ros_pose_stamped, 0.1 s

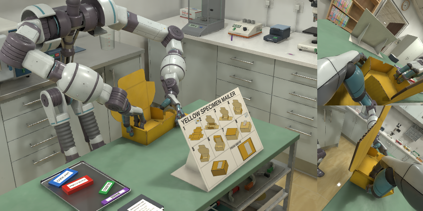R 613 -116 929, 0 4 -100, -10 99 4, 12, tips 22 43 152, 29 75 154, 6 76 154. L 593 101 912, 6 -92 -38, -100 -7 0, 119, tips 21 31 141, 30 -147 143, 6 -147 143. Base. Camera 1962 -1328 1905, -63 65 -42, 72 69 -2
right_pose: {position: {x: 0.6127, y: -0.1159, z: 0.9292}, orientation: {x: 0.052, y: -0.998, z: -0.021, w: 0.000}}
right_gripper: {position: 0.0117}
right_thumb: {thumb_x: 0.0219, thumb_y: 0.0430, thumb_z: 0.1522}
right_index: {index_x: 0.0291, index_y: 0.0748, index_z: 0.1540}
right_middle: {middle_x: 0.0056, middle_y: 0.0756, middle_z: 0.1536}
left_pose: {position: {x: 0.5928, y: 0.1005, z: 0.9118}, orientation: {x: 0.606, y: -0.568, z: 0.407, w: 0.381}}
left_gripper: {position: 0.1190}
left_thumb: {thumb_x: 0.0206, thumb_y: 0.0311, thumb_z: 0.1413}
left_index: {index_x: 0.0302, index_y: -0.1467, index_z: 0.1426}
left_middle: {middle_x: 0.0064, middle_y: -0.1468, middle_z: 0.1433}
base: {forward: 0.0000, left: 0.0000, turn_left: 0.000}

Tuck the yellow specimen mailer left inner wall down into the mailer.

right_pose: {position: {x: 0.6128, y: -0.1158, z: 0.9286}, orientation: {x: 0.052, y: -0.998, z: -0.020, w: 0.000}}
right_gripper: {position: 0.0002}
right_thumb: {thumb_x: 0.0244, thumb_y: 0.0679, thumb_z: 0.1430}
right_index: {index_x: 0.0292, index_y: 0.0604, index_z: 0.1488}
right_middle: {middle_x: 0.0060, middle_y: 0.0686, middle_z: 0.1511}
left_pose: {position: {x: 0.5929, y: 0.1006, z: 0.9116}, orientation: {x: 0.606, y: -0.568, z: 0.407, w: 0.381}}
left_thumb: {thumb_x: 0.0210, thumb_y: 0.0314, thumb_z: 0.1412}
left_index: {index_x: 0.0302, index_y: -0.1463, index_z: 0.1422}
left_middle: {middle_x: 0.0054, middle_y: -0.1478, middle_z: 0.1433}
base: {forward: 0.0001, left: 0.0001, turn_left: 0.000}
